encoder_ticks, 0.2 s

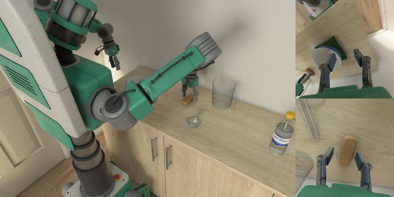R joints 116 23 37 89 -59 -52 45, 561 -244 41, 0 0 -100, 2 100 0, 60. L joints 129 37 50 117 -64 -58 48, 439 191 160, 1 -14 -99, 26 96 -14, 50. Torso joints 210. Base. Camera -370 -771 837, 60 54 -60, 63 -78 -7
3363,2310,2464,3064,1374,1461,2559,60,3511,2470,2618,3380,1316,1392,2590,50,210,0,0,2048

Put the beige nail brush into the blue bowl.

3349,2306,2459,3059,1367,1475,2563,60,3510,2470,2618,3380,1315,1392,2591,50,211,0,0,2048
